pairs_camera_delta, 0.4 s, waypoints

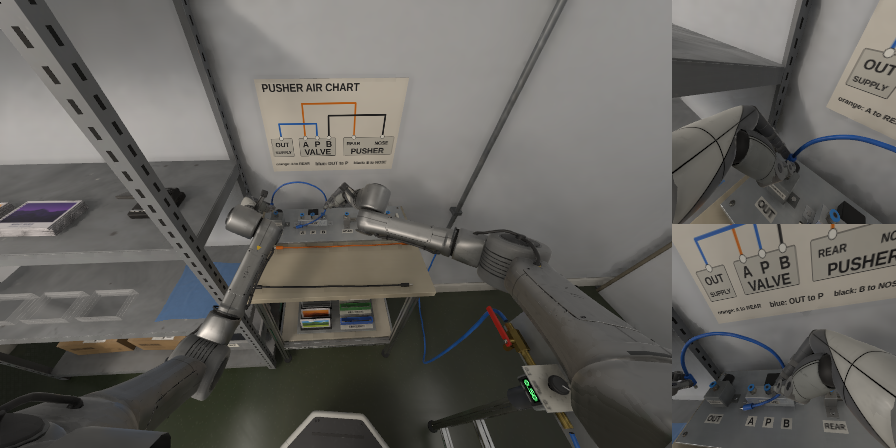R -32 -68 823, -71 44 55, 12 -70 71, 0, tips 18 46 134, 18 55 135, 7 49 68, -11 46 60. L -244 -65 826, 42 1 91, 82 43 -39, 0, tips 17 -40 134, 18 -61 136, 7 -48 67, -11 -47 60. Base. Head 3 44. Camera 671, 0 -72 -70

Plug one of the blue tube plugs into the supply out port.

R: position x=+0 y=+0 z=+0 rotation rx=+0.0 ry=+0.1 rz=-0.1 grip=+1 thumb thumb_x=+4 thumb_y=+32 thumb_z=-16 index index_x=+6 index_y=-31 index_z=-17 middle middle_x=+0 middle_y=+0 middle_z=+0 ring ring_x=+0 ring_y=+0 ring_z=+0 | L: position x=-1 y=-4 z=+18 rotation rx=+1.7 ry=+2.5 rz=-2.4 thumb thumb_x=+5 thumb_y=-14 thumb_z=-5 index index_x=+2 index_y=+15 index_z=-6 middle middle_x=+0 middle_y=+0 middle_z=+1 ring ring_x=+0 ring_y=+0 ring_z=+0 | base forward=+0 left=+0 turn_left=+0.0 | head pan=-0.7 tilt=-0.8
